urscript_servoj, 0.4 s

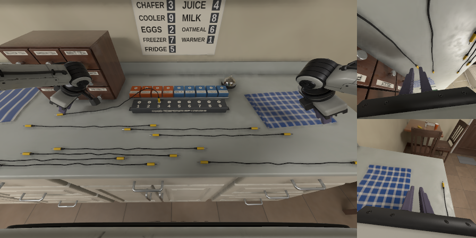R joints 102 64 -113 100 56 -103 -57, 456 -547 87, 1 -71 -70, -100 -1 0, 17. L joints 104 46 -126 84 62 -88 -57, 544 503 50, 11 70 -70, -99 16 0, 17. Torso joints 399. Base. Head 0 50. Camera 147 0 450, 64 0 -77, 0 -100 0
servoj([1.7776, 1.1210, -1.9635, 1.7412, 0.9711, -1.8011, -0.9927]) # right
rq_move(222) # right
servoj([1.8079, 0.8055, -2.1924, 1.4739, 1.0875, -1.5424, -0.9932]) # left
rq_move(221) # left
set_torso([0.399])
set_base([0.000, 0.000, 0.0000])
set_head([-0.0014, 0.8729])

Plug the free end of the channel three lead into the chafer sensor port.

servoj([1.7769, 1.1210, -1.9640, 1.7397, 0.9709, -1.7995, -0.9933]) # right
servoj([1.7467, 0.8719, -2.1421, 1.4354, 1.0164, -1.4868, -1.0577]) # left
rq_move(211) # left
set_base([0.000, 0.000, -0.0002])
